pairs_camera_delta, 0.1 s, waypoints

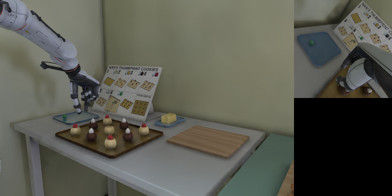R -298 49 1090, 1 98 19, 34 -18 92, 16, tips 21 40 176, 21 93 178, 9 62 98, -14 57 86, -31 55 79. Base. Camera 343, -1 -98 -19

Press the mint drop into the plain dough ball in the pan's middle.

position x=-54 y=-8 z=+50 rotation rx=+0.2 ry=-2.9 rz=-0.1 grip=-1 thumb thumb_x=+0 thumb_y=+0 thumb_z=+0 index index_x=+0 index_y=+0 index_z=+0 middle middle_x=+0 middle_y=+0 middle_z=+5 ring ring_x=+0 ring_y=+0 ring_z=+7 little little_x=+1 little_y=+0 little_z=+4 | base forward=+0 left=+0 turn_left=+0.0
